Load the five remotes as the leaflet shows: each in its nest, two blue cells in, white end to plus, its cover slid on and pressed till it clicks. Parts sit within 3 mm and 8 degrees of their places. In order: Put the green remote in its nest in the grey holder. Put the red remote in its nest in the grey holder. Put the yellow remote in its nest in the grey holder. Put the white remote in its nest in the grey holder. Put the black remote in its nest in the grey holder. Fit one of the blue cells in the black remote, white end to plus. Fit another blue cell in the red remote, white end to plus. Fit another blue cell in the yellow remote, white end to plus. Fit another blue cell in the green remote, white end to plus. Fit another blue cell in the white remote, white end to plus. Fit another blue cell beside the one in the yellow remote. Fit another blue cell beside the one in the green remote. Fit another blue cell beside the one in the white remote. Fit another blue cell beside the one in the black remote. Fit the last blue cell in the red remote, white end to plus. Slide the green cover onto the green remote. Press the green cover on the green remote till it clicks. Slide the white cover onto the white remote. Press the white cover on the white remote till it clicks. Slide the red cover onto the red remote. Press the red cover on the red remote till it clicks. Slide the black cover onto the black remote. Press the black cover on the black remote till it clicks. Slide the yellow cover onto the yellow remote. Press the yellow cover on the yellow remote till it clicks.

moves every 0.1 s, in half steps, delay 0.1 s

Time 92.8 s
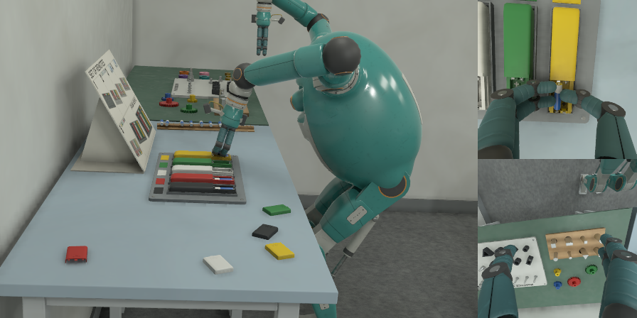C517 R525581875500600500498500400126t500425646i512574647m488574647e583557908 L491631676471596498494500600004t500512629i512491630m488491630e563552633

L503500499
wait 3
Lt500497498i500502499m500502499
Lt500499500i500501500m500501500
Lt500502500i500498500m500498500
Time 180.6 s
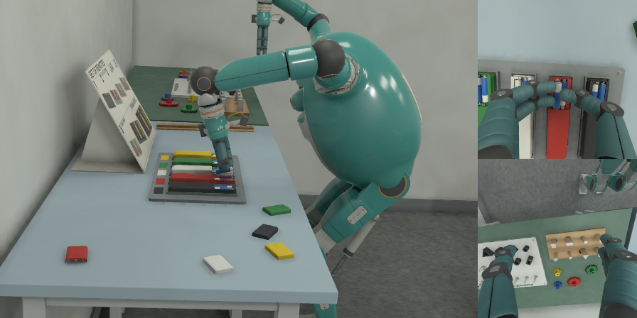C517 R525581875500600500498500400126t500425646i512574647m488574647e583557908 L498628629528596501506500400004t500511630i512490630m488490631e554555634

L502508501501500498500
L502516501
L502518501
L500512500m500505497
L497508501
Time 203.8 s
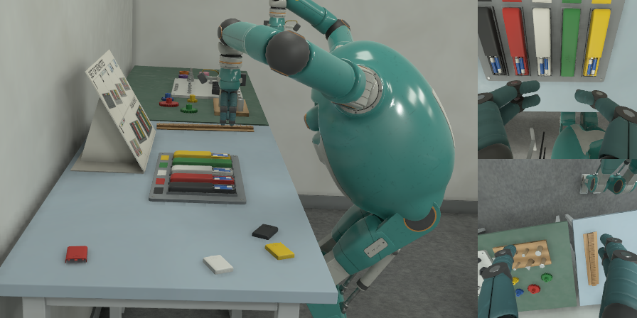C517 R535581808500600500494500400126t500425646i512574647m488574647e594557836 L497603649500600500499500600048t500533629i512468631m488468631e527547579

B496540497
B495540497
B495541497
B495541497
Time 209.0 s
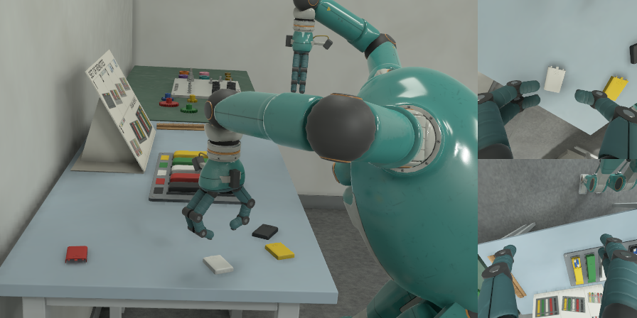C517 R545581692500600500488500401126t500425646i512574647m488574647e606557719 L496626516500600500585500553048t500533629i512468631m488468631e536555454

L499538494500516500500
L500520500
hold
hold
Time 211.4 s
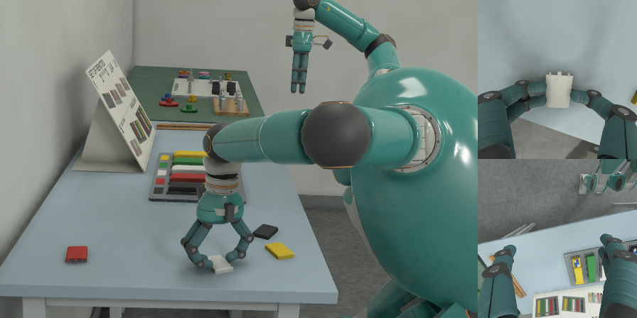C517 R545581692500600500488500401126t500425646i512574647m488574647e606557719 L496637515500600499589501546032t500526629i512477630m488477630e534557455

Li500503500m500503500
hold
Li500504499m500504499
hold
L500490500
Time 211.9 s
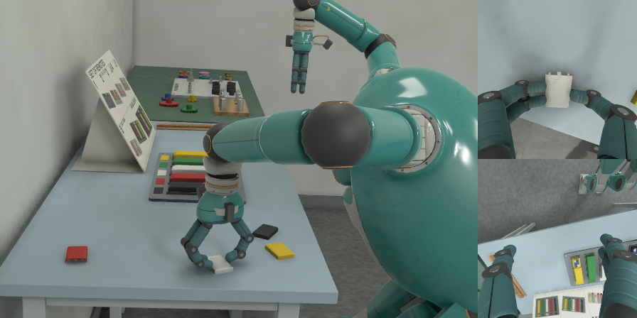C517 R545581692500600500488500401126t500425646i512574647m488574647e606557719 L496637516499600499589501546031t500526630i512477631m488477631e534557455

L498472499
L500442507501496498500
L500410522501488498500
L501414552501480498500
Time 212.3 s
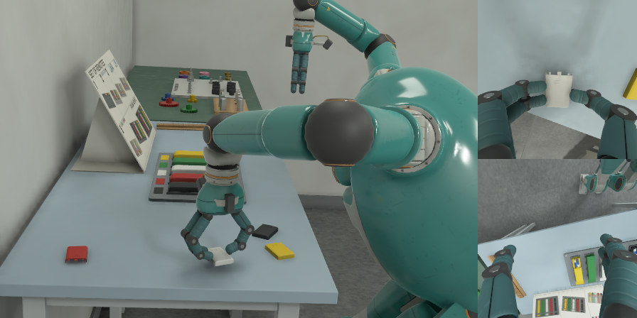C517 R545581692500600500488500401126t500425646i512574647m488574647e606557719 L496628517500600500588500548031t500526630i512477631m488477631e535554455

L504444587501476498500
L501476612501474498500e411490567
L497494621502472497500
L498500624502470497500
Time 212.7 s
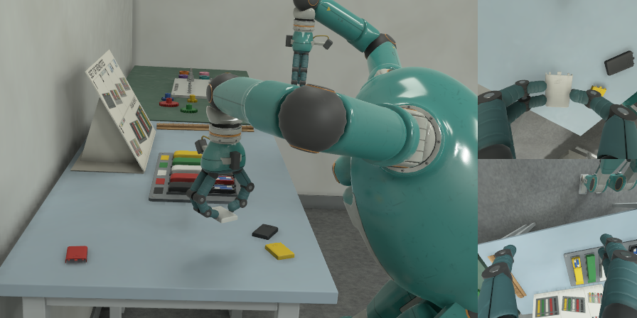C517 R545581692500600500488500401126t500425646i512574647m488574647e606557719 L496617536501600501578499563031t500526630i512477631m488477631e518552468

L499502623504468498500
L500502621503466499500e430494603
L501500619503466499500e442492603
L502498622506466499500e451496607
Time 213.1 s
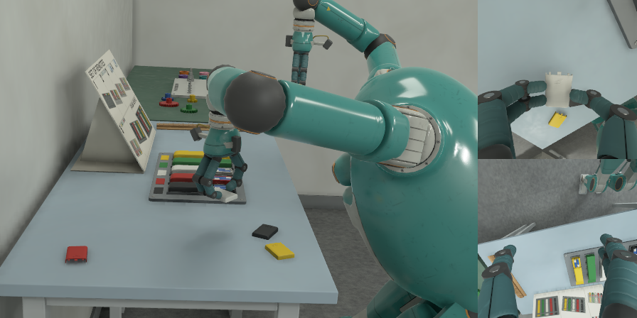C517 R545581692500600500488500401126t500425646i512574647m488574647e606557719 L496617563502600502560497580031t500526630i512477631m488477631e502551491

L502498622506466499500e461496607
L503500623504466501500e470496612
L503502623504466501500e478500614
L502500625504466501500e487502615
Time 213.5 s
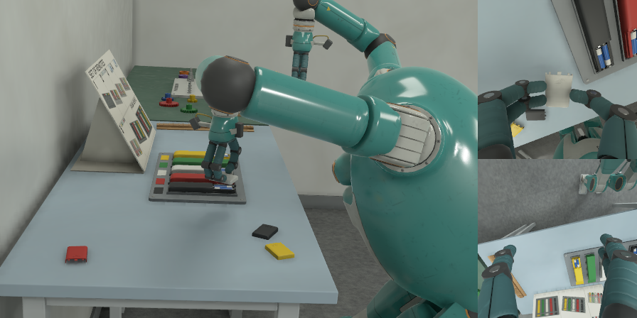C517 R545581692500600500488500401126t500425646i512574647m488574647e606557719 L496617590502600506538494592031t500526630i512477631m488477631e495551515

L501498624504468501500e497500614
L501498624504470501500e507498614
L501500624504470501500
L502504622504472501500
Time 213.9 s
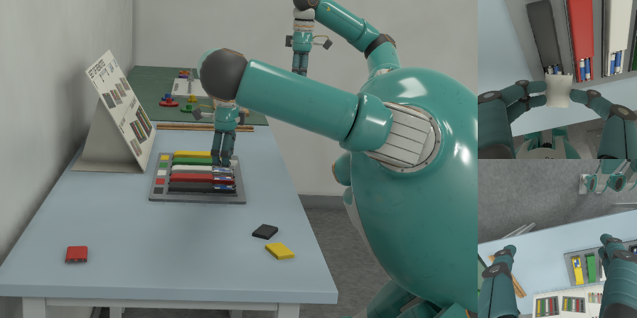C517 R545581692500600500488500401126t500425646i512574647m488574647e606557719 L496617617500600508515492599031t500526630i512477631m488477631e496551541

L499510618504476501500
L499522598503480502500
L499544565502484501500
L499552533502490501500
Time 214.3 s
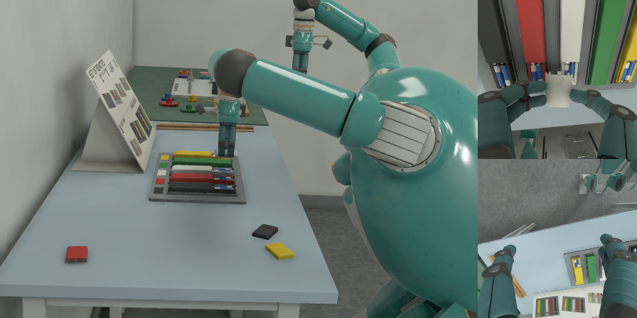C517 R545581693500600500488500401126t500425646i512574647m488574647e606557719 L497621640499600509497491600031t500526630i512477631m488477631e502557562

L498542513
L498524503
L500510500
L500504500
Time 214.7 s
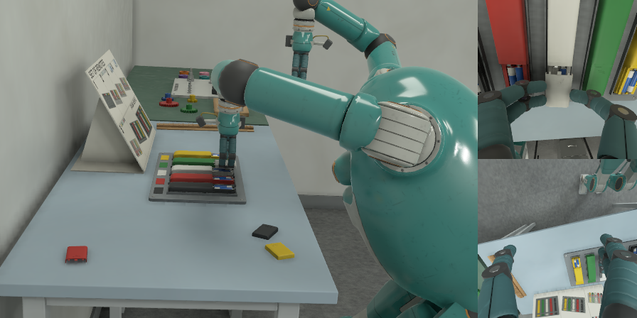C517 R545581692500600500488500401126t500425646i512574647m488574647e606557719 L497628643498600510494490599031t500526630i512477631m488477631e503560564

hold
hold
L501506498502500501500
L503514499
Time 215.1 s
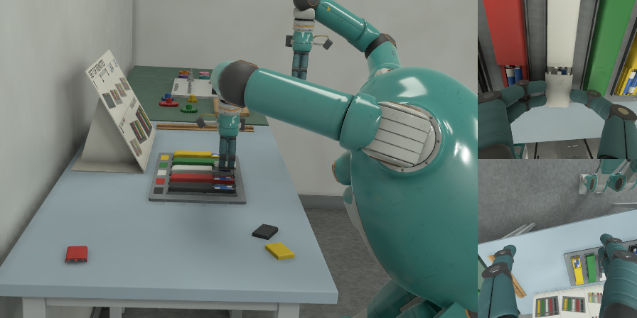C517 R545581692500600500488500401126t500425646i512574647m488574647e606557719 L497629643498599510494490599031t500526630i512477631m488477631e502561563

L503514499
L502508501
hold
hold
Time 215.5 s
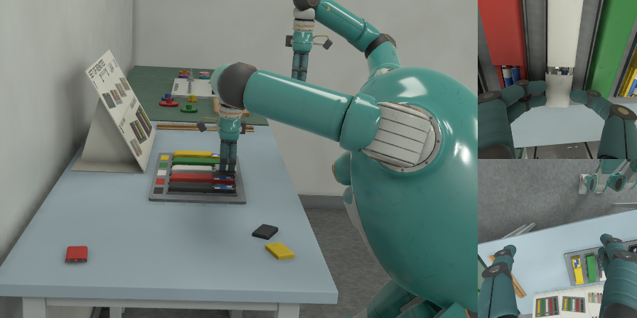C517 R545581692500600500488500401126t500425646i512574647m488574647e606557719 L497631643498599511494489599031t500526630i512477631m488477631e502562563

hold
L499502502
hold
L501502503
L499502504
L499502504496498499500
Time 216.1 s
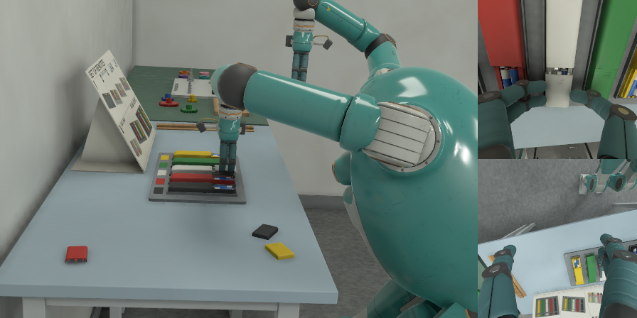C517 R545581692500600500488500401126t500425646i512574647m488574647e606557719 L497632644498599511494489599031t500526630i512477631m488477631e503562564

L501502503491498499500
L501504503490500500500
L501504503490500500500
hold
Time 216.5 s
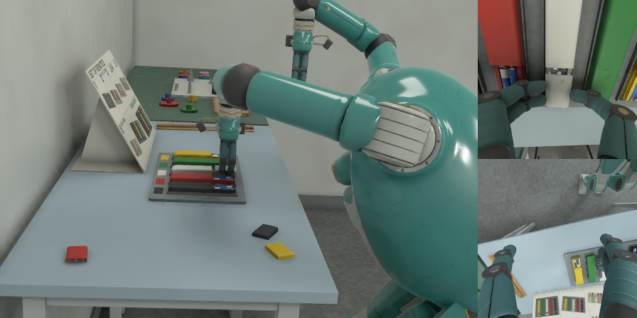C517 R545581692500600500488500401126t500425646i512574647m488574647e606557719 L497632644498600504494496600031t500526630i512477631m488477631e505563569

hold
L500502500500500500500
hold
Lt500497498i500503499m500502499
Lt500499500i500501500m500501500
Lt500501500i500499500m500499500
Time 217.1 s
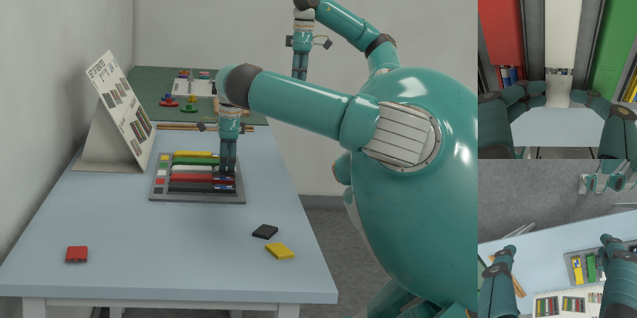C517 R545581692500600500488500401126t500425646i512574647m488574647e606557719 L497632644498600502494497600031t500526630i512477631m488477631e506563569

Lt500502500i500498500m500498500
Lt500504500i500496500m500496500
Lt500505500i500495500m500495500
Lt500505500i500493500m500493500
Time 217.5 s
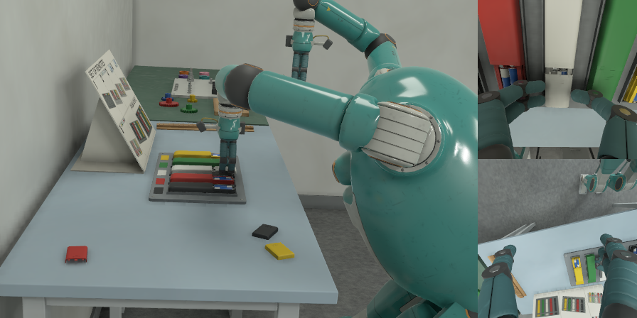C517 R545581692500600500488500401126t500425646i512574647m488574647e606557719 L497632644498600503494497600038t500529630i512474631m488474631e506563569

hold
hold
hold
hold
L516500501
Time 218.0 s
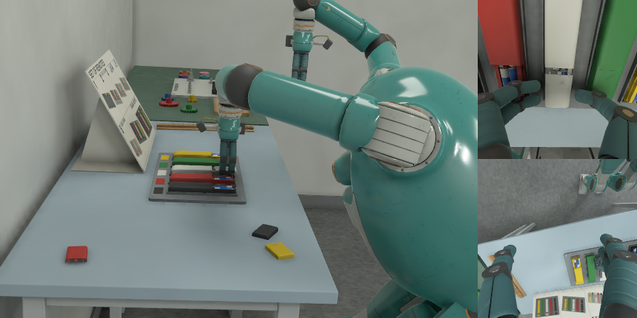C517 R545581692500600500488500401126t500425646i512574647m488574647e606557719 L497632644498600503494497600047t500533630i512469631m488469631e506563569

L537498503498500499500
L549498507
L553500512497502498500
L540504527
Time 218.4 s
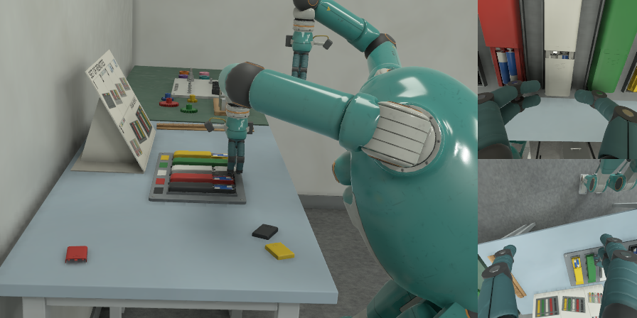C517 R545581692500600500488500401126t500425646i512574647m488574647e606557719 L505632645499600502494498600047t500533630i512469631m488469631e507562571

L523506540
L504506537498500499500
L490504525
L488504511
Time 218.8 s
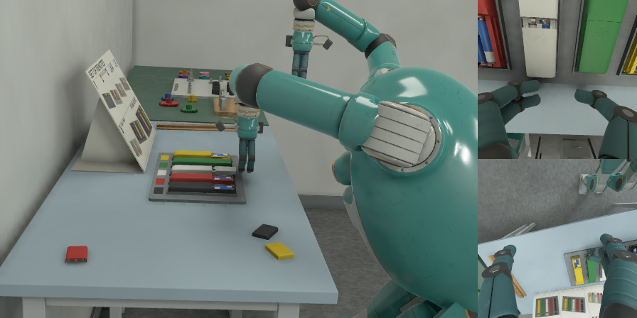C517 R545581693500600500488500401126t500425646i512574647m488574647e606557719 L509633652500600500494500600047t500533630i512469631m488469631e513565579

L492502502
L493500500
L494500498
L497500493
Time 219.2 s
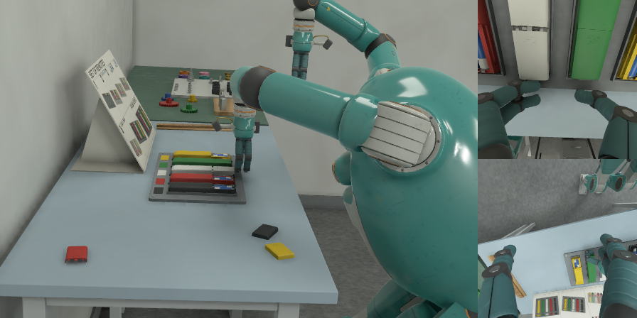C517 R545581692500600500488500401126t500425646i512574647m488574647e606557719 L507634653500600500494500600047t500533630i512469631m488469631e513565579

L498500489
L499500487
L498500489
L498500499
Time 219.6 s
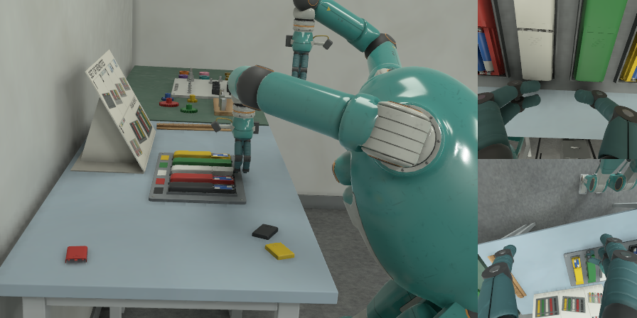C517 R545581692500600500488500401126t500425646i512574647m488574647e606557719 L506634651500600500495500600047t500533630i512469631m488469631e511564577

L500500507
L498500513
L497500515
L497500515
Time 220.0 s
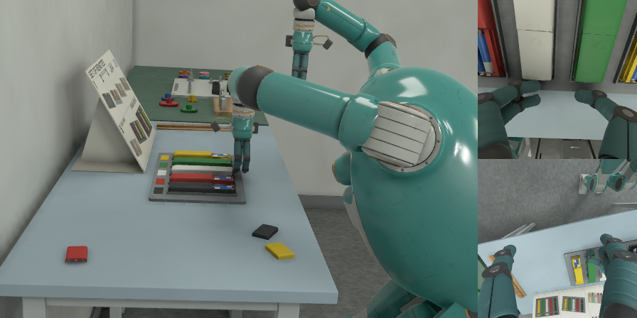C517 R545581692500600500488500401126t500425646i512574647m488574647e606557719 L506634652500600500494500600047t500533630i512469631m488469631e513565579

L497500512
L495500504
L496500495
hold
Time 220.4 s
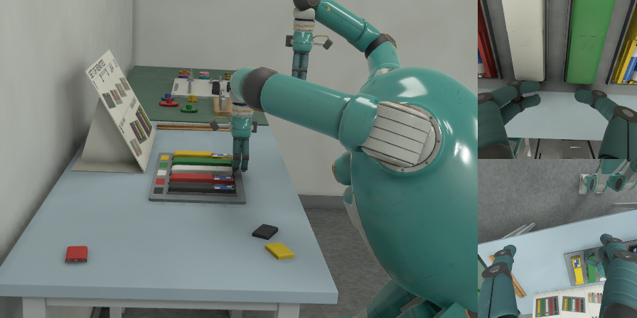C517 R545581692500600500488500401126t500425646i512574647m488574647e606557719 L505634654500600500495500600047t500533630i512468631m488469631e514566580

hold
Li500500499
hold
L499500497
L503498495
L507494493
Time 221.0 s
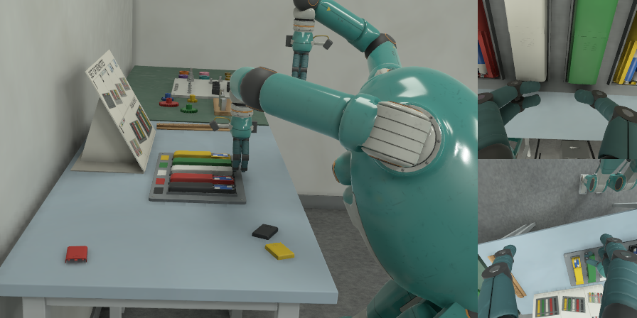C517 R545581692500600500488500401126t500425646i512574647m488574647e606557719 L506634653500600500494500600047t500533630i512469630m488469631e513565579

L506484495503500499500
L502474497508500498500
L481476496513500499500i500500501
L457486495516500501500
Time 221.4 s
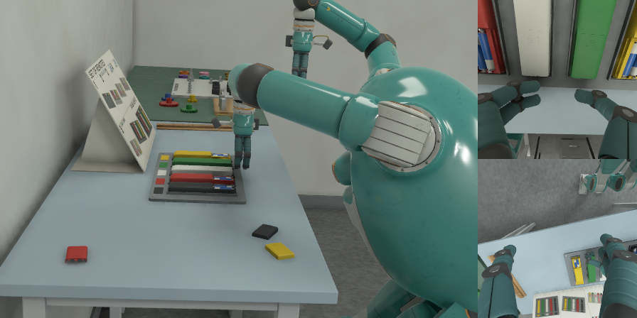C517 R545581692500600500488500401126t500425646i512574647m488574647e606557719 L506630653500600504494496600047t500533630i512469630m488469631e510562575

L449496497519500501500
L451500498519500501500
L464506500
L480510501
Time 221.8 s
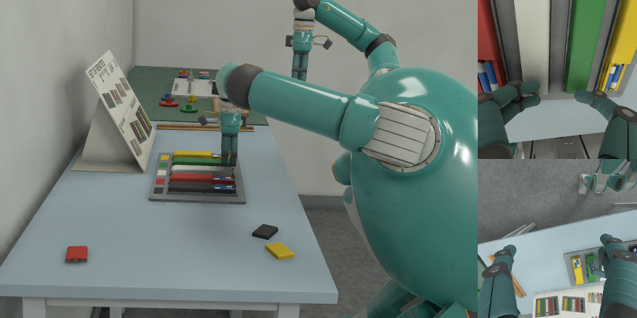C517 R545581692500600500488500401126t500425646i512574647m488574647e606557719 L496629652499599517494483598047t500533630i512469631m488469631e505564568

L493512503
L496512502
L497514501
L498516499
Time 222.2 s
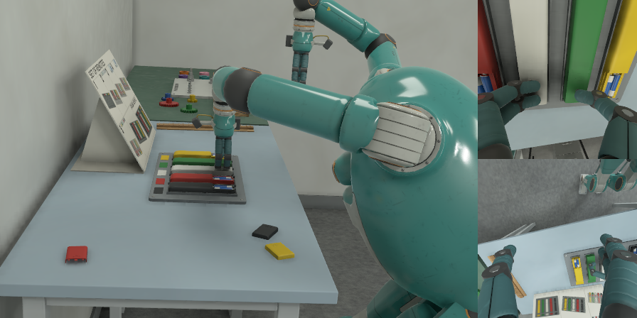C517 R545581692500600500488500401126t500425646i512574647m488574647e606557719 L494630652499599517494483598047t500533630i512469630m488469630e505565569

L500516500i500499501
Lm500498502
Li500497502
L499514502
L499510502i500497503m500497503
L500494500i500496503
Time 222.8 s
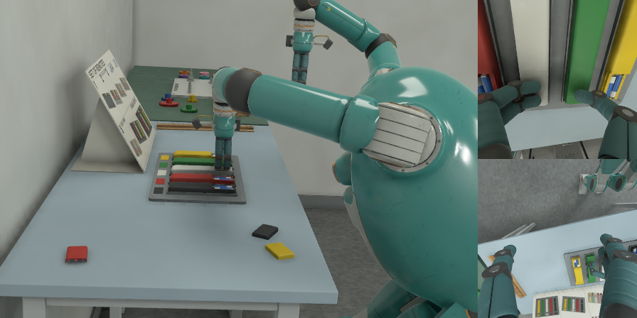C517 R545581692500600500488500401126t500425646i512574647m488574647e606557719 L494631652499599516494484599046t500533630i512470629m488470629e505565569

L498472496503498499500i500496503m500497503
L486444474502488501500
L472428445500480500500i500501500m500501500e477442448
L460448417498472499500i500502499m500501499e470452424
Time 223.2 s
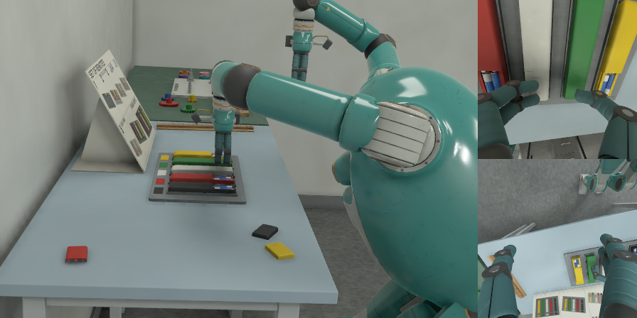C517 R545581693500600500488500401126t500425646i512574647m488574647e606556719 L492622648498599517489483598049t500533630i512466632m488467632e503557563

L452478397497468498500e465470409
L448498387495464497500i500501499
L448500385496462499500
L449500386496460499500
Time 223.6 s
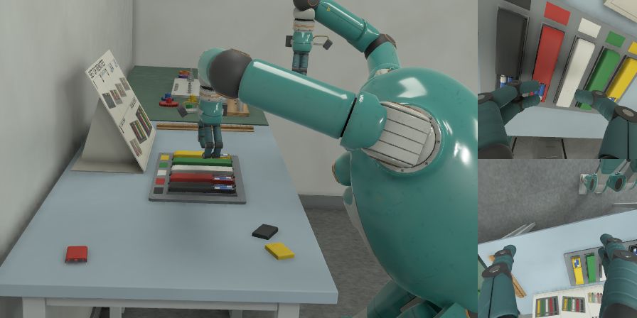C517 R545581692500600500488500401126t500425646i512574647m488574647e606557719 L481618626495599514464485592047t500533630i512468631m488468631e496552542

L447500386495458497500
L444500390495458497500
L444500390495456497500
L444500387496454495500
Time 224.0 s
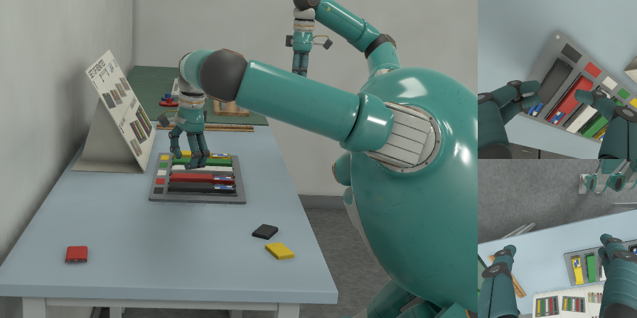C517 R545581692500600500488500401126t500425646i512574647m488574647e606557719 L471618604493599510440488579047t500533630i512468631m488468631e494551527

L443500384496454495500e508492428
L443500384496454495500
L443502384495454497500
L445504385496456495500
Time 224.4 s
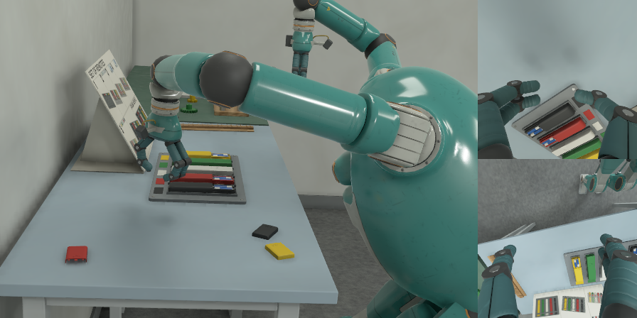C517 R545581692500600500488500401126t500425646i512574647m488574647e606557719 L457618576494600504414493550047t500533630i512468631m488468631e497550506

L447502386498456496500
L445498385498458496500
L446496384498458496500
L447498386499460497500e511506466
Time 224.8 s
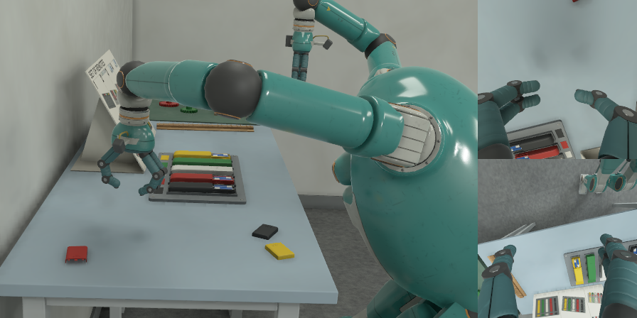C517 R545581692500600500488500401126t500425646i512574647m488574647e606557719 L445618551496600501402496520047t500533630i512468631m488468631e500552495

L447504386499462497500e506506477
L446512391499466497500
L451520401499470497500
L465542430498476499500
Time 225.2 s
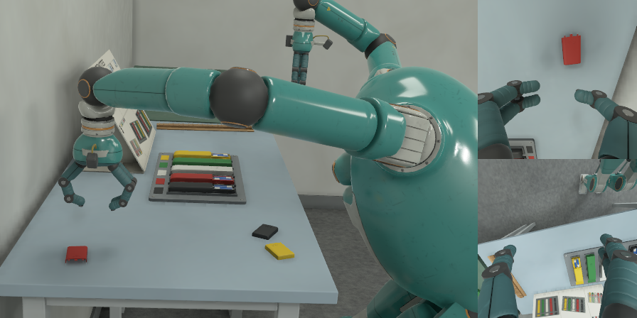C517 R545581692500600500488500401126t500425646i512574647m488574647e606557719 L434619526499600501400499492047t500533630i512468631m488468631e500555492

L480558462498484499500
L491552484498492499500
L498536496
L500518500
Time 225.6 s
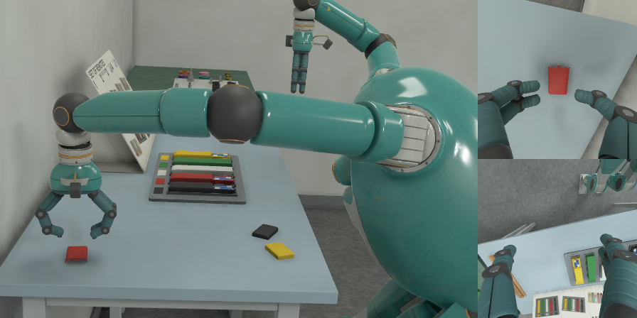C517 R545581692500600500488500401126t500425646i512574647m488574647e606557719 L430630519501600500402501482047t500533630i512468631m488468631e499561492

L500506500
hold
hold
L502514501500498500500
L501526503
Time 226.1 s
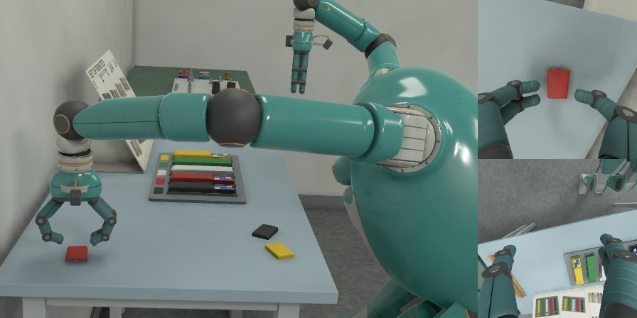C517 R545581692500600500488500401126t500425646i512574647m488574647e606557719 L430631518500600500402500482047t500533630i512468631m488468631e499562492

L499530502
L498522499
L500512500
hold
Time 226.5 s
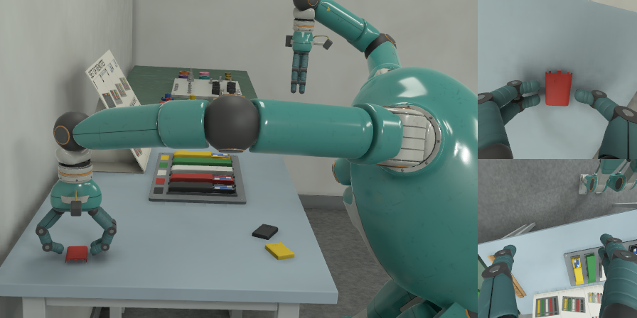C517 R545581692500600500488500401126t500425646i512574647m488574647e606557719 L430637518500600500402500481047t500533630i512468631m488468631e498564492

hold
hold
Lt500496500i500505500m500504500
hold
Li500505500m500505500
